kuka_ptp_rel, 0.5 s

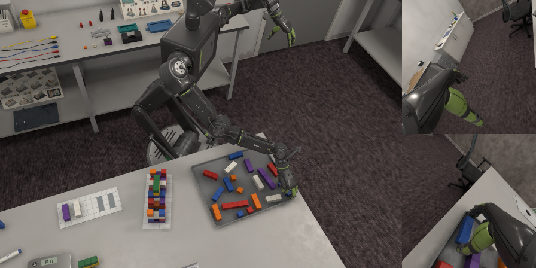R joints 49 8 -28 37 -5 -58 56, 672 -259 27, 0 0 -100, 82 -57 0, 74, tips 15 1 125, 24 90 125, 6 91 125, -10 40 66, -21 39 60. L joints 20 71 13 134 73 -98 38, 369 345 366, 0 0 -100, -100 0 0, 96, tips 15 12 123, 21 -106 124, 4 -106 125, -13 -107 122, -28 -104 102. Torso joints 445. Base. Camera 542 -1142 1469, -21 55 -81, 90 42 6

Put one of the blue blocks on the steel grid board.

R: GRIP(55.3)
R: SET_thumb({thumb_x 1.1, thumb_y 23.1, thumb_z -0.8})
R: SET_index({index_x -0.8, index_y -11.3, index_z -0.1})
R: SET_middle({middle_x 0.0, middle_y -10.1, middle_z -0.9})
R: SET_ring({ring_x 0.0, ring_y 0.0, ring_z -2.8})
R: SET_little({little_x 1.0, little_y -0.1, little_z -2.0})
